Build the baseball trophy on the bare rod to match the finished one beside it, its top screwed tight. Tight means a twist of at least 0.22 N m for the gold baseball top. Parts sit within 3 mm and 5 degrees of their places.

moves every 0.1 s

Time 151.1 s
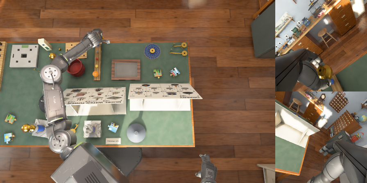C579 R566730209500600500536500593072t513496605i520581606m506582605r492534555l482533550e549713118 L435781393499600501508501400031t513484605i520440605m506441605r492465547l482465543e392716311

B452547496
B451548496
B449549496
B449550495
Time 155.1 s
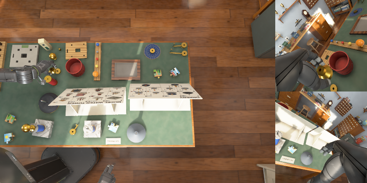C579 R463729198500600500540500592072t513496605i520581606m506582605r492534555l482533550e442713107 L372768334500600501459501409031t513483605i520439606m505440605r491464547l482465543e287711306

L532480444499514500500
L532478445499514500500
L532476445499514500500
L532475444499515500500e533480503
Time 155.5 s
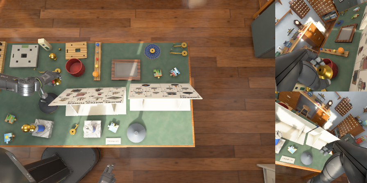C579 R463730198500600500540500592072t513496605i520581606m506582605r492534555l482533550e442713107 L383761316500600501445501417031t513483605i520439606m505440605r491464547l482465543e295708308

L532474444499515499500e535468500
L532474445500514500500e539461497
L531479444500514500500e542459493
L531485443500514500500e545467491
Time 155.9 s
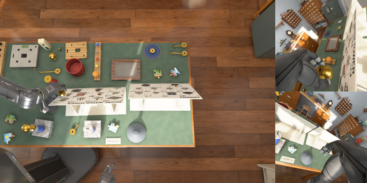C579 R463730198500600500540500592072t513496605i520581606m506582605r492534555l482533550e442712107 L393754300501600501433501426031t513483605i520439606m505440605r491464547l482465543e308696307

L531493443499514500500e546478491
L532501444499514500500e549489491
L532510446499514499500e551498490
L532519448499514499500e552505489
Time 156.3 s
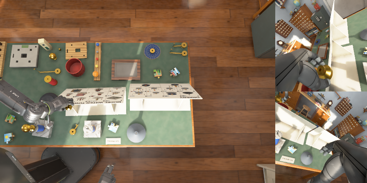C579 R463730198500600500540500592072t513496605i520581606m506582605r492534555l482533550e442712107 L406752278500600500421500439031t513483605i520439606m505441605r491464547l482465543e325690304

L530528450499514499500e551513488
L527536451499514499500e550520487
L525541453500514499500e548525486
L524543456500514499500e545527484
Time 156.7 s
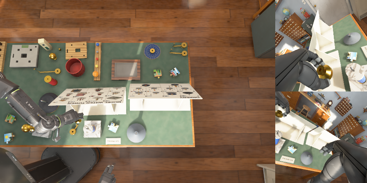C579 R463730198500600500540500592072t513496605i520581606m506582605r492534555l482533550e442712107 L416763262500600500412500453031t513483605i520439606m505441605r491464547l482465543e342695300

L520536464500511499500
L514527474499508499500
L507517485499505499500t501480495i498512497
L502511494
